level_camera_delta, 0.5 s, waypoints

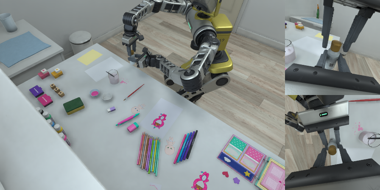R -73 711 964, 1 100 0, -52 0 -85, 40. L -75 755 967, -81 23 53, 55 0 84, 32. Camera 837, -1 76 65, 100 1 0

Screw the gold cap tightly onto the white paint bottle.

R500499501499379500500 L500500500500500500492
